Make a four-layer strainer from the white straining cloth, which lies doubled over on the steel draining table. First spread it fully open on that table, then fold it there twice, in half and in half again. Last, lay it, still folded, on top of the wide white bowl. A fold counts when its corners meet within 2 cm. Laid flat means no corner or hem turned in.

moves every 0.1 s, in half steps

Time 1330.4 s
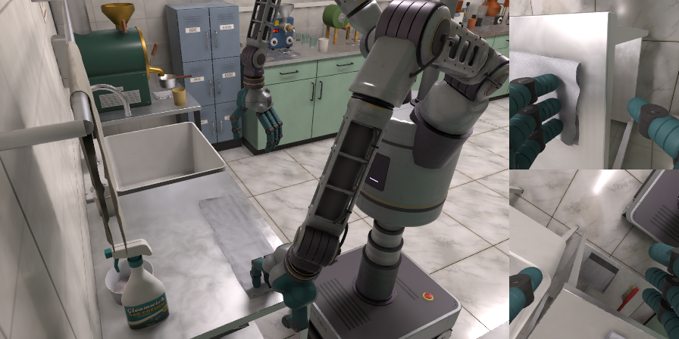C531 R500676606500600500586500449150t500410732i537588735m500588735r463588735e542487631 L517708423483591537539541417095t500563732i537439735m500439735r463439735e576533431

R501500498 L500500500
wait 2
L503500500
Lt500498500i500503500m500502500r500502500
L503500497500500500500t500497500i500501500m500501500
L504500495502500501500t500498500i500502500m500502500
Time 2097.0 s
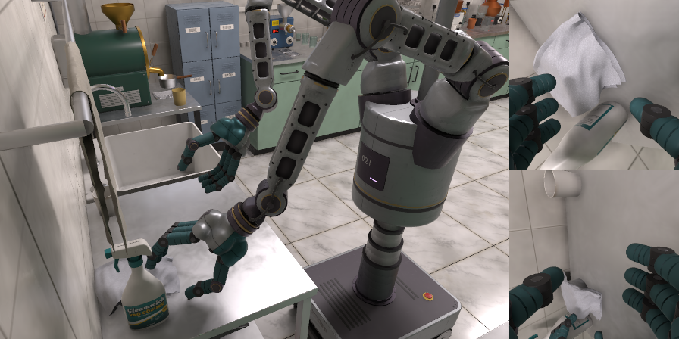C531 R451665519430564468558577528088t500441732i537556735m500557735r463557735e513516609 L447688428427568491566568468108t500569732i537433735m500432735r463433735e560530455

L473494522482476500500
L474496520482476500500
L473496525482476500500
L473496525483478498500
L476496524484480500500
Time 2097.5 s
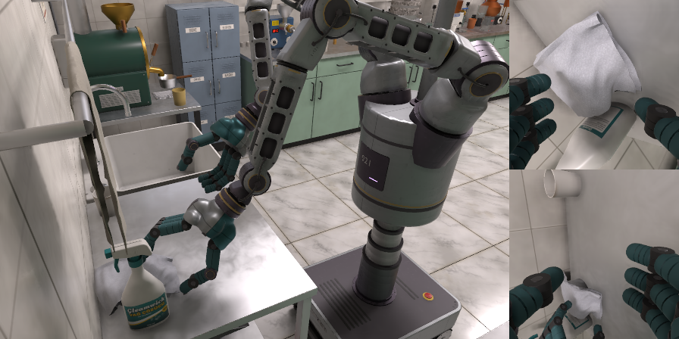C531 R450665519430564467558577528088t500441732i537556735m500557735r463557735e513516609 L440688433431566470572564473117t500574732i537429735m500429735r463429735e548533489

L485496514
L496496505492494501500
R504496495 L503496497
hold
R503496500 L503496500
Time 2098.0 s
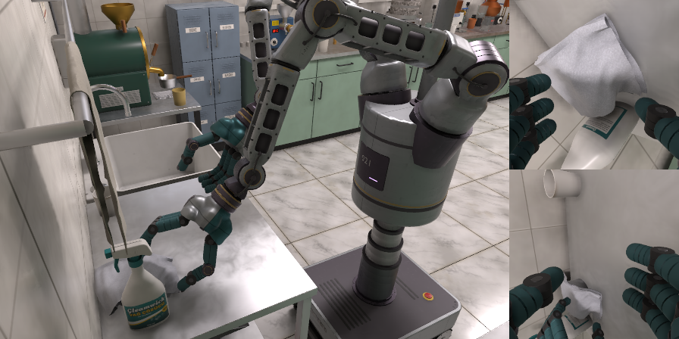C531 R451665519430564468558577528088t500441732i537556735m500557735r463557735e513516609 L439688435432565465573563474117t500574732i537428735m500429735r463429735e545537503

hold
hold
L504498498
hold
hold
L503496497
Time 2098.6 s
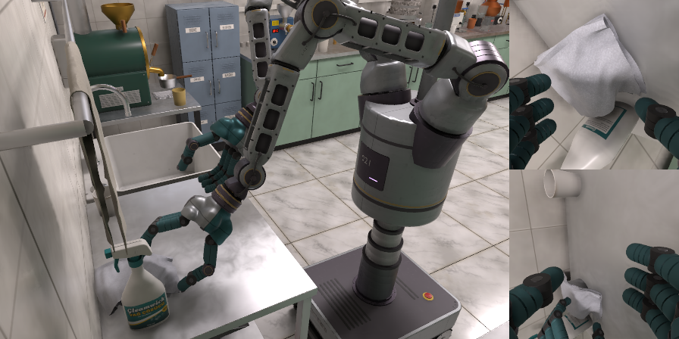C531 R450665519430564468558577528088t500441732i537556735m500557735r463557735e513516609 L439688435432564464573563473117t500574732i537428735m500429735r463429735e545537504

hold
L499498502
L493502505
L492506506
L493504505
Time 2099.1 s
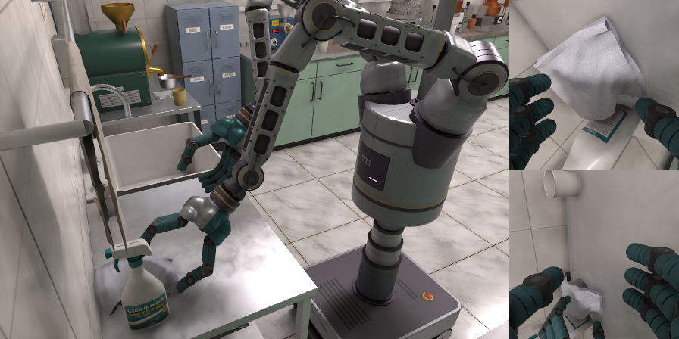C531 R451665519430564468558577528088t500441732i537556735m500557735r463557735e513516609 L437690435432564464573563474117t500574732i537428735m500429735r463429735e544539504

L496502502
L500502500
L503502500
L503502500
hold
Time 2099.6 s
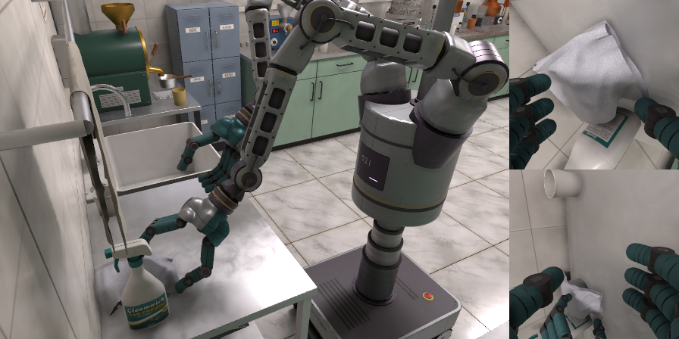C531 R451665519430564468558577528088t500441732i537556735m500557735r463557735e513516609 L437691436432564464574562473116t500573732i537428735m500429735r463429735e544541505

hold
hold
Lt500502500
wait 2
L498500499
L497500497
L497500495t500503500
L497500495
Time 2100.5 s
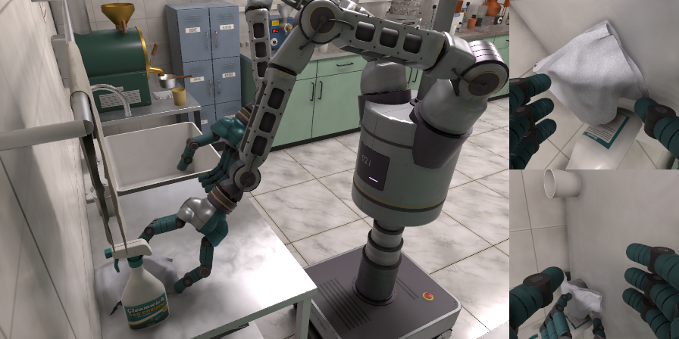C531 R451665519430564468558577528088t500441732i537556735m500557735r463557735e513516609 L436691436433565464574562473116t500573732i537428735m500429735r463429735e544541505

L497500495
L497500495
L495500493
L495500493t500503501
L494500495t500504501
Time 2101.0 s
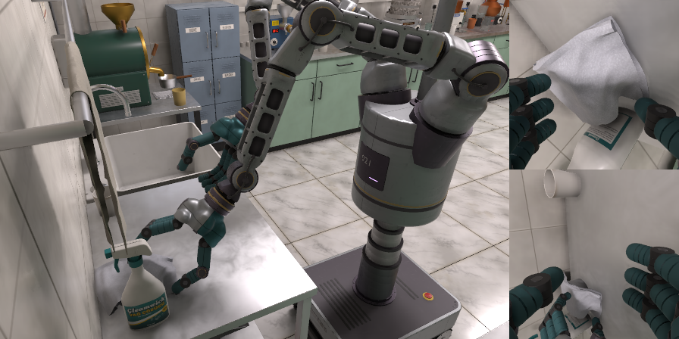C531 R451665519430564468558577528088t500441732i537556735m500557735r463557735e513516609 L434691434433565464574562474117t500574732i537428735m500429735r463429735e544542504

L495500496
L497500495t500504500
hold
hold
L501500498
hold
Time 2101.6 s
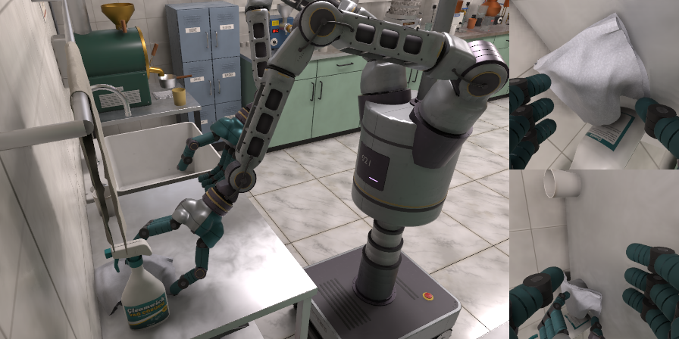C531 R451665519430564468558577528088t500441732i537556735m500557735r463557735e513516609 L433691434433565464574562474118t500575732i537428735m500429735r463429735e543542503

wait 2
L504496498
L504494498t500502500
L507490498
L508486497
L508484497t500499500
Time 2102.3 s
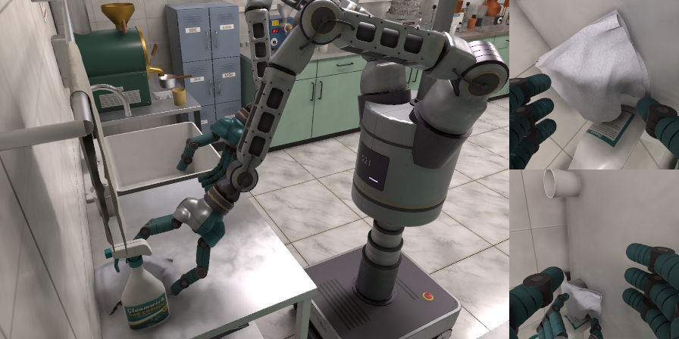C531 R450665519430564468558577528088t500441732i537556735m500557735r463557735e513516609 L434689433432564464573563473119t500576732i537428735m500429735r463429735e544541503

hold
Lt500498500
hold
hold
R499496492t500503500i500497500m500497500r500497500 L504484498503504503500t500503500i500497500m500496500r500496500
R495496485t500509500i500491500m500492500r500491500 L505474497505510504500t500508500i500491500m500491500r500490500
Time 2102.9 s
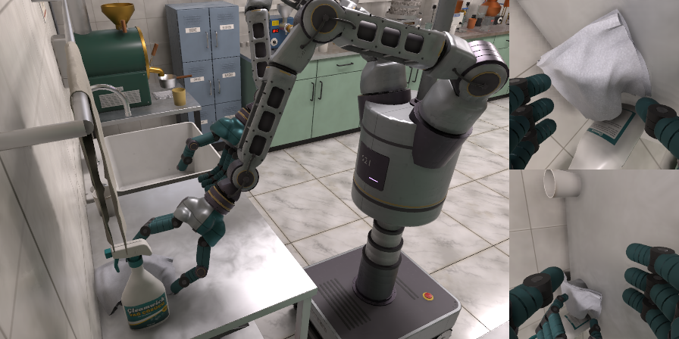C531 R450665519430564467558577528087t500442732i537556735m500557735r463556735e513516609 L434688434432564465573563473119t500575732i537428735m500428735r463428735e545539501

R494496479t500513500i500488500m500488500r500488500 L507470492507512504500t500514500i500486500m500486500r500485500
R496496478t500513500i500487500m500488500r500487500 L505474494507512504500t500517500i500483500m500483500r500483500
R497496479t500513500i500487500m500488500r500487500 L505476494509512505500t500515500i500484500m500484500r500485500
R498496477t500514500i500487500m500488500r500487500 L507480495509512505500t500512500
R500498473498496499500t500514500i500487500m500488500r500487500 L505484494509514505500
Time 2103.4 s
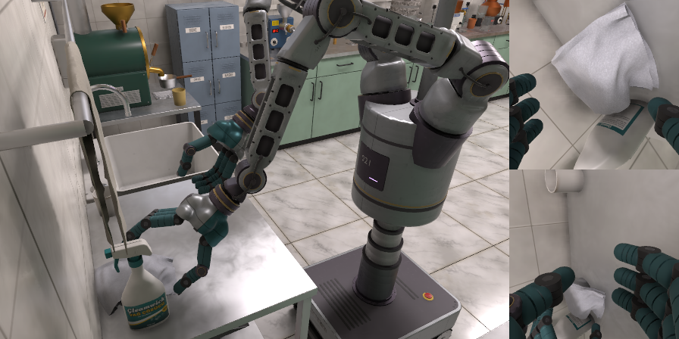C531 R448665514430564468558577528052t500459733i537538735m500539735r463538735e512517605 L435682433426563475567567470160t500595732i537406735m500406735r463406735e549531484

R502500470498490499500t500514500i500487500m500488500r500487500 L505490494509516505500t500503500
R502504470494480498500t500507500i500494500m500488500r500494500 L506492490510516506500
R506508468491472495500t500506500i500494500m500494500r500494500 L508492491512518508500
R506512471490466494500t500502499i500498499m500499499r500498499 L508492491512518508500
R508512470488462492500t500505498i500497499m500500499r500497499 L508492491512518508500
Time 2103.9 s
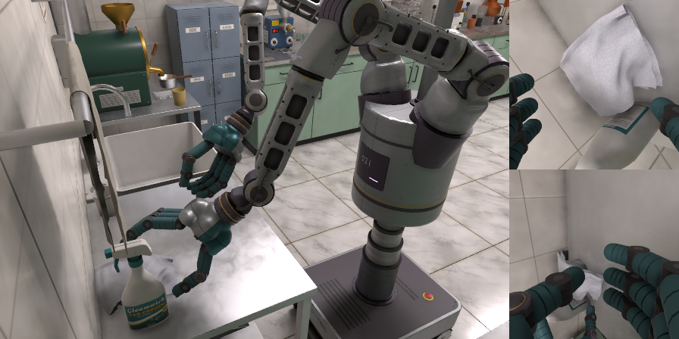C531 R449668504440565453555576535026t500472732i537525735m500526735r463525735e510521611 L435681431421560490560573466164t500597732i537405735m500405735r463405735e556531463

R506514471488462492500t500501500m500498500 L506492490510516506500
R506514471488462492500i500499500r500499500 L506494490510516506500
R506516471487460494500 L508494491510516506500
R506516471487460494500 L509494489510514506500
R506518471487462494500 L507494492509514505500
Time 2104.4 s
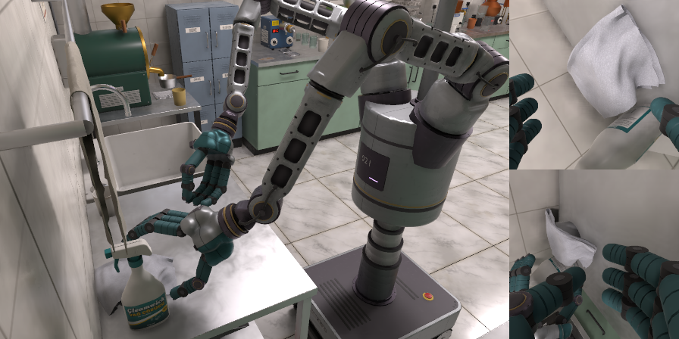C531 R451673495464563431547576546023t500473732i537524734m500524735r463524734e508538630 L436680429418557504552578465164t500597732i537405735m500405735r463405735e565534445

R506518468487462494500 L507494492509514505500
R505520464484462494500 L507496492509512505500
R504520461484464494500 L507496492509512505500
R504524456487466494500e498668511 L507498492509512505500
R508524448488470495500e494648479 L507496492506510505500
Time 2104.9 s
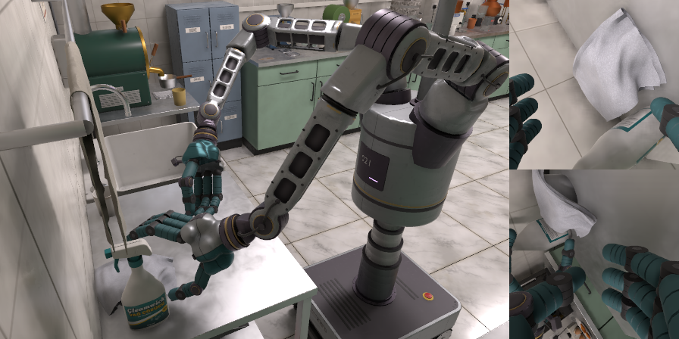C531 R453678484495558419535577553023t500473732i537524734m500524735r463524734e506574641 L437679428417553516546582465164t500597732i537405735m500405735r463405735e570540435

R509524444490480496500e495612464 L508498494505508504500
R510520443491490498500e492574454
R507518443496496502500 L504494498502502501500
R506516441
R503514439
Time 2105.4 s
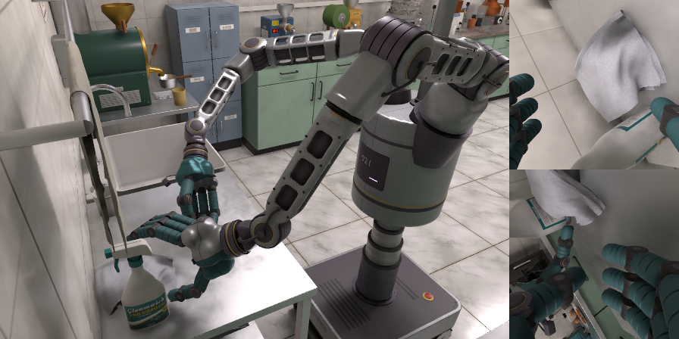C531 R454685469506554416531579553023t500473732i537524734m500524735r463524734e503591629 L437679428417552520543583464164t500597732i537405735m500405735r463405735e571542432

R500516436
R498516435
R497514434
R495514432e493524428
R494512437e497526431
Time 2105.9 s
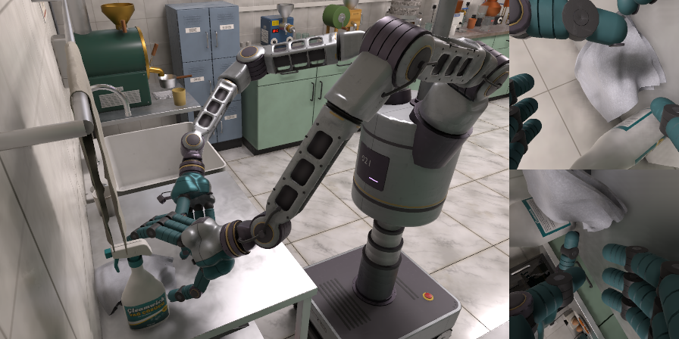C531 R453690452506554416531579553023t500473732i537524734m500524735r463524734e501596612 L437679428417552520543583465164t500597732i537405735m500405735r463405735e571542432

R499506459
hold
R500494503
hold
L502496501
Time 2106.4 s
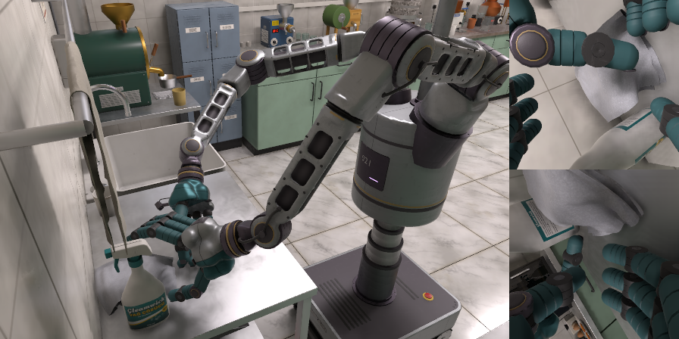C531 R453691446505554416531579553023t500473732i537524734m500524735r463524734e500597608 L438679427417551520543583465164t500597732i537405735m500405735r463405735e571542432

hold
L500498503
R503496500 L500496503
L500496503
hold
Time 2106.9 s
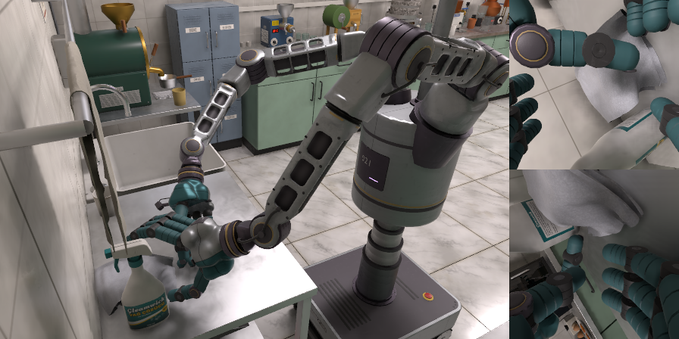C531 R452691446505554416531579553023t500473732i537524734m500524735r463524734e500597608 L437679428417551520543583465164t500597732i537405735m500405735r463405735e571542432

hold
hold
R499498486
R495500472
R495502464
R492502467
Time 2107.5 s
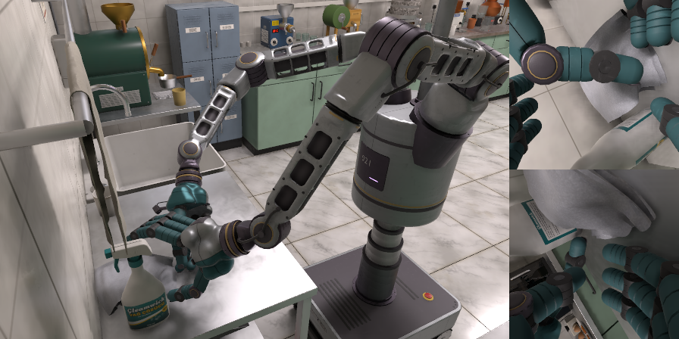C531 R451692442505554416531579553023t500473732i537524734m500524735r463524734e500598602 L437679428417552520543583465164t500597732i537405735m500405735r463405735e571542432

R495502469
R494502473
R496502478
R496504483
R498506490
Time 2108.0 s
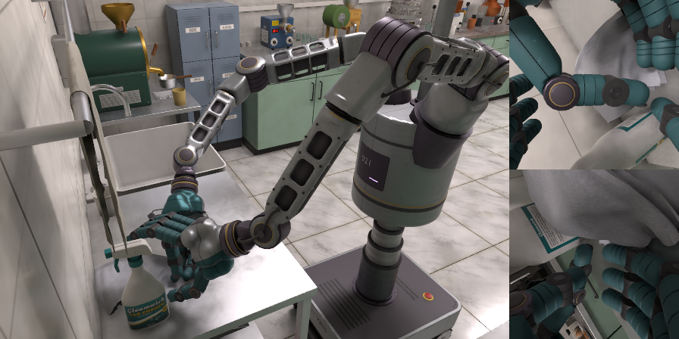C531 R449694435505554416531579553023t500473732i537524734m500524735r463524734e501601594 L437679428417551520543583465164t500597732i537405735m500405735r463405735e571542432

R501504496 L502496504
R502504501
R502504501i500503501
Ri500505501
R500504500i500506502
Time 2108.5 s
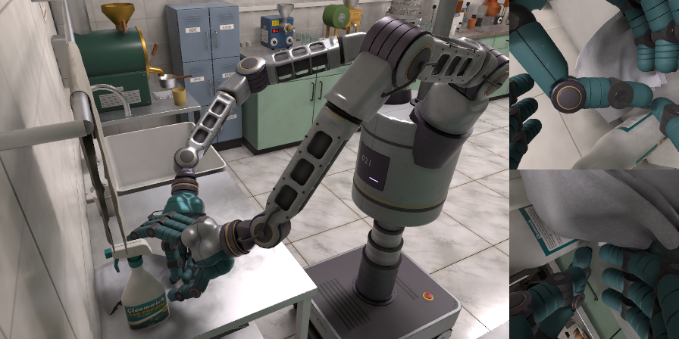C531 R449694434504555416531579553023t500473732i537519733m500524735r463524734e501601593 L437679428417551520543583465164t500597732i537405735m500405735r463405735e571542432

Ri500507502
Ri500508503
R502502501i500509503
Ri500510503
Ri500510503
Ri500511503
Ri500512503 L503496500
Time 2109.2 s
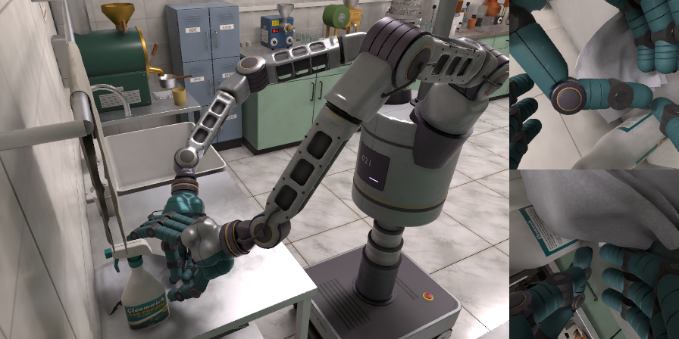C531 R449694434504555417531579553023t500473732i537520734m500524735r463524734e501600593 L437679428417551520543583465164t500597732i537405735m500405735r463405735e571542432

R502498504i500512503
R502494507i500512503
R502492510i500512502
R504492511i500510502
R505494510
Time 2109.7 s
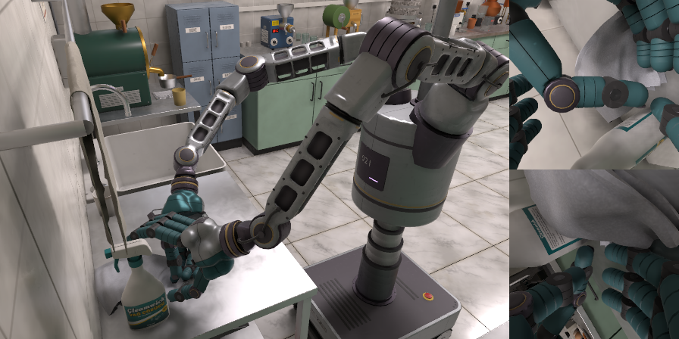C531 R449693435504555416531579553023t500473732i537528736m500524735r463524734e500599594 L437679428417551520543583465164t500597732i537405735m500405735r463405735e571542432

R503496505i500505501
Ri500503500
R502498501498500499500i500502500
Ri500501500 Lt500503500i500497500m500497500r500497500
Ri500500501 L506488508502502501500t500509500i500492500m500492500r500491500
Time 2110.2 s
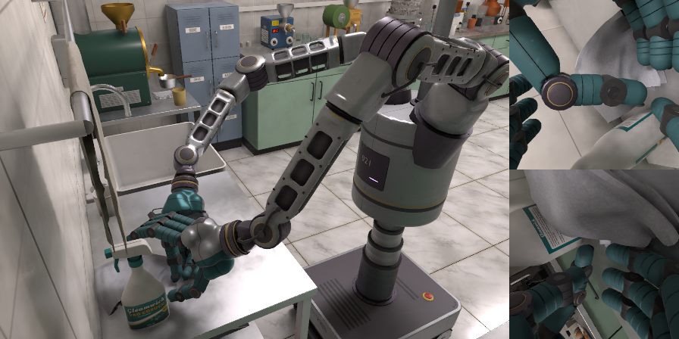C531 R449693435504554416531579553023t500473732i537529736m500524735r463524734e500600595 L437679428417551520543583465167t500599732i537403735m500403735r463404735e571542432

Ri500499500 L512478513502502504500t500514500i500487500m500487500r500487500
Ri500499500 L517474514502502507500t500513500i500489500m500489500r500484499
Ri500498499 L516476512502502507500i500489499m500489499
L514482512505504507500i500494500m500494500r500495500
Ri500498499 L511484509505504507500t500504500
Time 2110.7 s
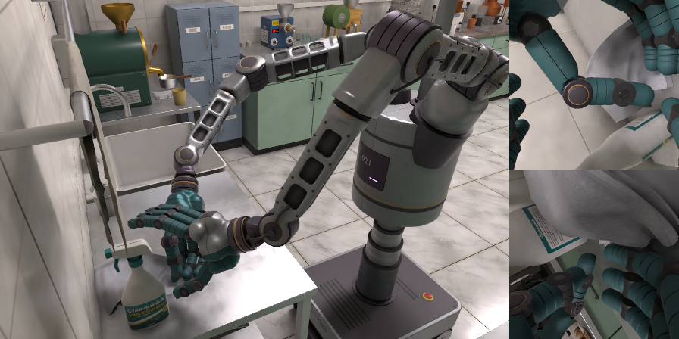C531 R449693435505554416531579553023t500473732i537526735m500524735r463524734e501600595 L441674431414546523538586466199t500613732i537386734m500386734r463386734e574539431

Ri500498499 L509488508503504508500
L507490504503504508500
L506494502503504508500
Ri500499500 L504496498505504507500
L503498500506504508500
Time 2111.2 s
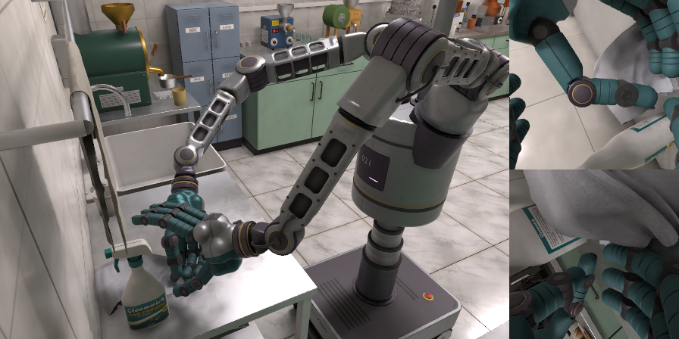C531 R449693435505554416531579552023t500473732i537524734m500524735r463524734e501600595 L441672431412540527531589468202t500617732i537386735m500386735r463386735e576542427

L501500498506504508500
L503500497506504508500
L504496495505506510500
L505498497505506510500
L505498494506504508500
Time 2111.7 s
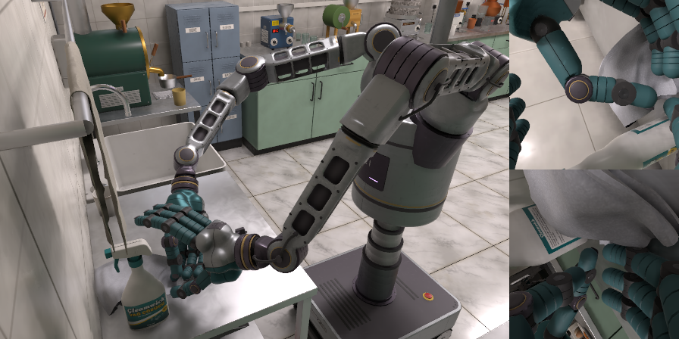C531 R449693435505554416531579552023t500473732i537524734m500524735r463524734e501600595 L442673430411532533523593471202t500617732i537386735m500386735r463386735e577549424

L503496497505502507500
hold
hold
hold
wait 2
L504496501
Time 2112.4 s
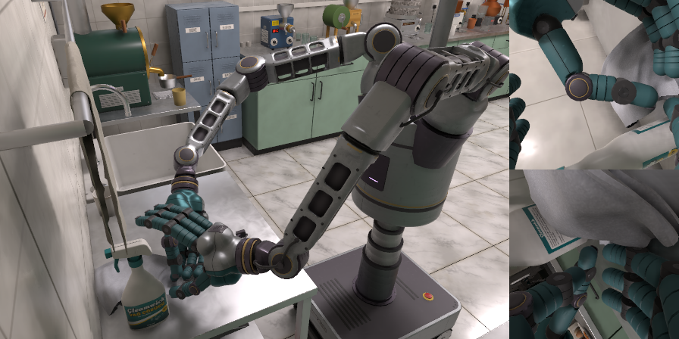C531 R449693435505554416531579552023t500473732i537524734m500524735r463524734e501600595 L442673430411530534521594473202t500617732i537386735m500386735r463386735e577552423

hold
hold
hold
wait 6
R503492500502500501500t500498499i500503500m500503500r500503500
R501488498503502503500t500492499i500508500m500508500r500508500
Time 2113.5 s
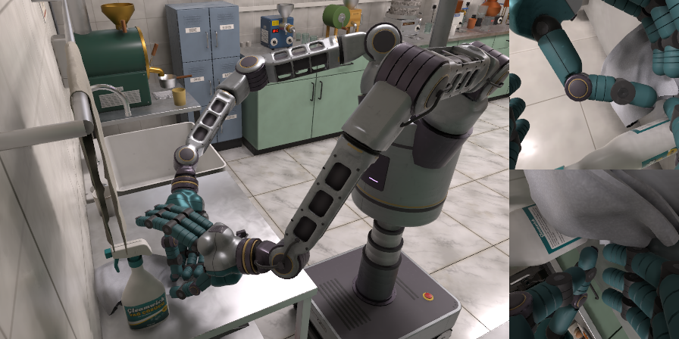C531 R449693435504554416531579553025t500472732i537525734m500525735r463525734e500600595 L442673430411530534521594473202t500617732i537386735m500386735r463386735e577552423

R503486497505502504500t500487500i500513500m500513500r500514500
R501486498505502504500t500486500i500514500m500514500r500514500
R501488498505500504500i500509500
R500488497503502505500
R500488497503502505500
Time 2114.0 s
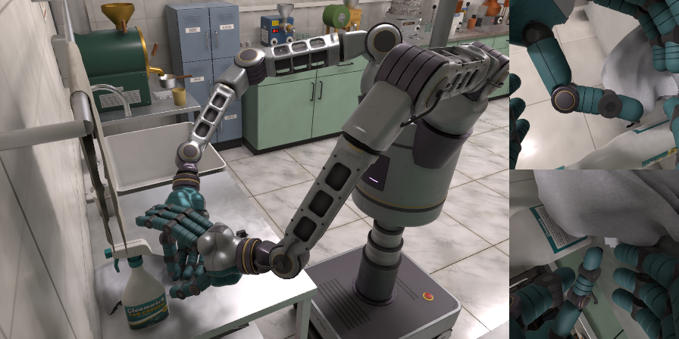C531 R449691434500557418529579555055t500458732i537540734m500540735r463540734e499593594 L442673430411530534521594473202t500617732i537386735m500386735r463386735e577552423

R501488498505500504500
R503490500
R502492501502500501500
hold
L502496501
R502498501
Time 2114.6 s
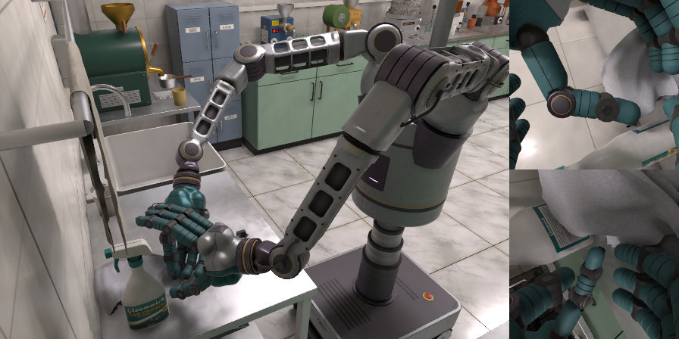C531 R449690434499559419527578556055t500457732i537540734m500541735r463540734e499589592 L442673430411530534521594473202t500617732i537386735m500386735r463386735e577552423

R501502496
R501506490
R501506490
R501506493
R501504498
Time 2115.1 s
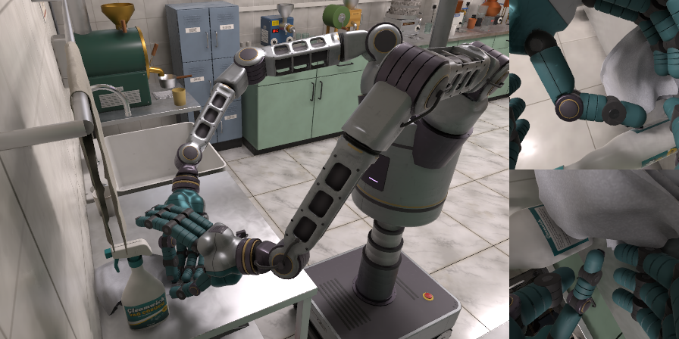C531 R448692432500559419527578556055t500457732i537540734m500541735r463540734e499591590 L442673430411530534521594473202t500617732i537386735m500386735r463386735e577552423

R502502501
hold
R502500501i500502501e502518491
R502500501500500500500i500503501e504518495
hold
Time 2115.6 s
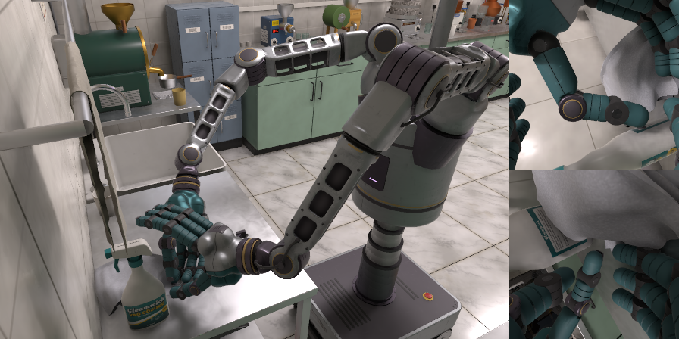C531 R448692432499559419527578557055t500457732i537537734m500541735r463540734e499592590 L442673430411530534521594473202t500617732i537386735m500386735r463386735e577552423

Ri500505501
hold
Ri500505501
Ri500506501
hold
L492498501
Ri500506501 L480500501
Ri500506501 L475500502
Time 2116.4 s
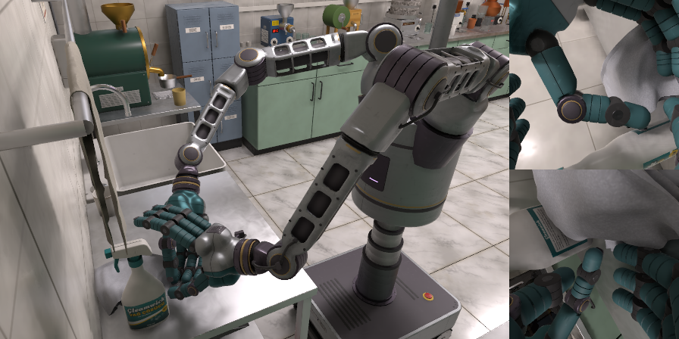C531 R448692431499559420527578557055t500457732i537539735m500541735r463540734e499592589 L440673429411530534521594473202t500617732i537386735m500386735r463386735e576553423

Ri500507501 L475500502
L479502503
L483504504
L489502501
L492502501
